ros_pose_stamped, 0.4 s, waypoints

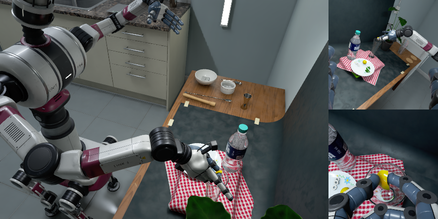R 852 -145 250, 67 34 -67, 45 -89 0, 9, tips 0 -13 146, 23 104 128, 0 13 148, -23 -22 97. L 483 357 484, 60 -78 -19, -71 -63 31, 126, tips 0 76 145, 23 -74 147, 0 -74 147, -23 -74 147. Camera 842 -612 900, -26 70 -67, 94 35 1
right_pose: {position: {x: 0.8519, y: -0.1452, z: 0.2498}, orientation: {x: -0.887, y: -0.213, z: -0.398, w: 0.095}}
right_gripper: {position: 0.0086}
right_thumb: {thumb_x: 0.0000, thumb_y: -0.0134, thumb_z: 0.1459}
right_index: {index_x: 0.0230, index_y: 0.1041, index_z: 0.1278}
right_middle: {middle_x: 0.0000, middle_y: 0.0128, middle_z: 0.1478}
right_ring: {ring_x: -0.0230, ring_y: -0.0216, ring_z: 0.0972}
left_pose: {position: {x: 0.4829, y: 0.3573, z: 0.4838}, orientation: {x: 0.737, y: -0.224, z: 0.521, w: 0.369}}
left_gripper: {position: 0.1261}
left_thumb: {thumb_x: 0.0000, thumb_y: 0.0758, thumb_z: 0.1449}
left_index: {index_x: 0.0230, index_y: -0.0741, index_z: 0.1465}
left_middle: {middle_x: 0.0000, middle_y: -0.0741, middle_z: 0.1465}
left_ring: {ring_x: -0.0230, ring_y: -0.0741, ring_z: 0.1465}

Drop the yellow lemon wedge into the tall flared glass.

right_pose: {position: {x: 0.8522, y: -0.1446, z: 0.2491}, orientation: {x: -0.887, y: -0.213, z: -0.397, w: 0.095}}
right_gripper: {position: 0.0063}
right_thumb: {thumb_x: 0.0000, thumb_y: -0.0102, thumb_z: 0.1449}
right_index: {index_x: 0.0230, index_y: 0.1057, index_z: 0.1260}
right_middle: {middle_x: 0.0000, middle_y: 0.0178, middle_z: 0.1468}
right_ring: {ring_x: -0.0230, ring_y: -0.0215, ring_z: 0.0972}
left_pose: {position: {x: 0.4829, y: 0.3575, z: 0.4837}, orientation: {x: 0.737, y: -0.224, z: 0.521, w: 0.369}}
